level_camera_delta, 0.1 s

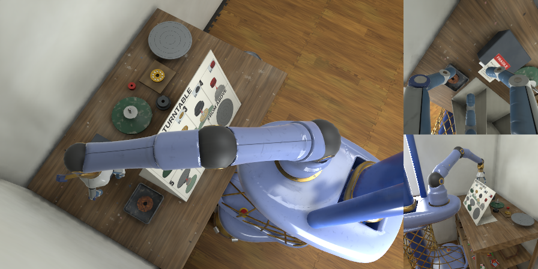R -252 1066 205, 0 100 0, 28 0 96, 65, tips 0 -41 147, 35 20 147, -35 20 147. Base. Camera 1231, 4 95 31, 100 -4 0

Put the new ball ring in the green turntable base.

R503499548500499500500t500500501i500500500m500500500
